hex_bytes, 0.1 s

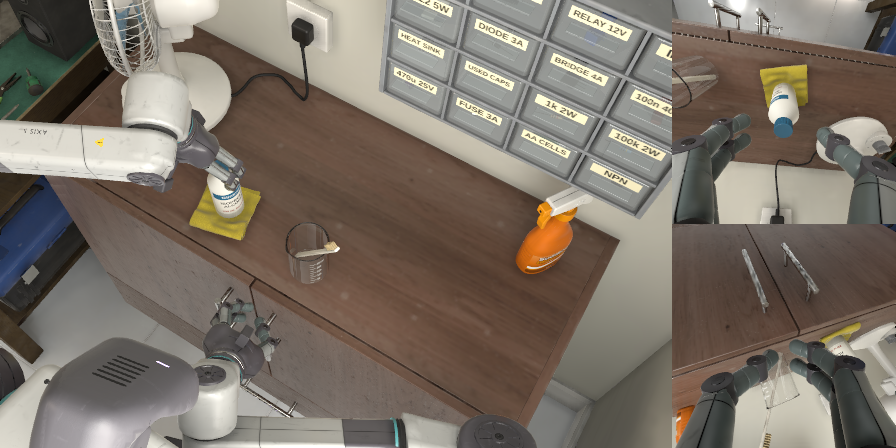R -127 1094 420, 13 68 72, -83 -32 45, 11, tips 0 -14 146, 12 14 146, -12 13 147. L -196 977 630, 12 97 23, -89 0 46, 71, tips 0 45 145, 12 -43 147, -12 -44 147. Camera 1950, 1 88 48, 100 -1 0

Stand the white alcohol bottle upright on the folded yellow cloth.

800800800800800800E928008008008008008008008008008017FF7418008008006F6800800800800800800800800800
